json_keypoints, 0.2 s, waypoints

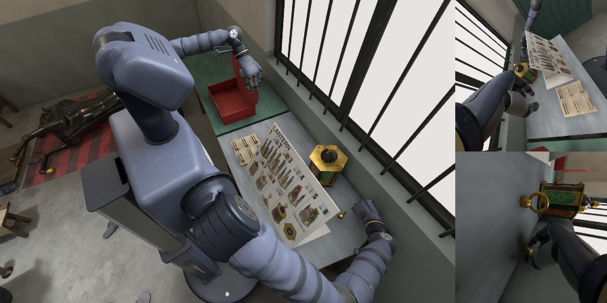R 610 -316 822, 78 1 -63, -1 100 0, 8, tips 15 31 124, 16 63 125, 6 44 66, -9 41 58, -21 40 53. L 471 296 1127, 0 -7 -100, -1 100 -7, 7, tips 16 -31 125, 16 -62 126, 7 -44 74, -10 -40 66, -21 -39 60. Base. Camera 52 -373 1733, 21 57 -79, 85 -51 -14
{"right": {"points": [516.8, -317.3, 897.7, 610.1, -329.8, 821.9, 609.7, -301.9, 822.0], "thumb": [15.4, 30.8, 124.2], "index": [15.6, 63.2, 125.4], "middle": [6.5, 44.0, 65.5], "ring": [-9.5, 40.6, 57.9], "little": [-21.0, 39.6, 52.7]}, "left": {"points": [471.0, 304.5, 1247.1, 471.2, 309.7, 1126.5, 471.4, 283.0, 1128.3], "thumb": [15.5, -31.0, 124.6], "index": [15.9, -61.9, 125.8], "middle": [6.7, -43.7, 74.4], "ring": [-9.7, -40.0, 66.0], "little": [-21.5, -39.2, 59.5]}, "base": [0.0, 0.0, 0.000]}

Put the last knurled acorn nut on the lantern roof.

{"right": {"points": [500.9, -313.2, 912.3, 588.1, -329.9, 831.0, 589.8, -310.0, 831.1], "thumb": [15.4, 35.8, 123.2], "index": [15.6, 58.2, 124.4], "middle": [6.4, 44.0, 64.3], "ring": [-10.5, 42.6, 57.9], "little": [-20.6, 40.3, 51.9]}, "left": {"points": [469.9, 304.6, 1247.3, 470.2, 309.6, 1126.7, 470.3, 283.3, 1128.5], "thumb": [15.7, -30.1, 124.7], "index": [16.5, -62.7, 125.8], "middle": [6.6, -43.8, 73.7], "ring": [-9.8, -40.0, 65.6], "little": [-20.9, -39.4, 58.9]}, "base": [-0.2, 0.0, -0.001]}
